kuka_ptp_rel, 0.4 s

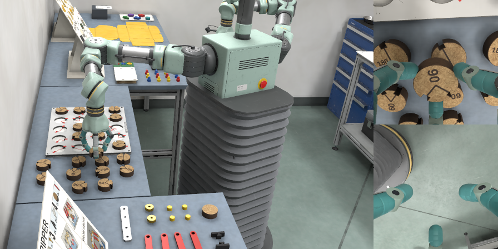R joints 115 49 -108 116 -106 101 -73, 432 -236 179, 0 0 -100, 27 -96 0, 59, tips 0 -38 147, 33 19 147, -33 19 146. L joints 93 49 96 114 -58 -98 -36, 4 621 64, -1 -1 -100, 11 -99 0, 45, tips 0 30 146, 26 -15 146, -26 -15 146. Torso joints 331. Base. Camera -1297 1137 932, 73 -50 -47, -53 -84 8

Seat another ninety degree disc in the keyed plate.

R: PTP_REL {A1 0.03, A2 0.03, A3 0.02, A4 0.07, A5 0.00, A6 0.02, A7 0.04}
R: GRIP(59.3)
L: PTP_REL {A1 2.68, A2 -7.43, A3 0.91, A4 -6.16, A5 -4.10, A6 3.66, A7 19.66}
L: GRIP(30.0)
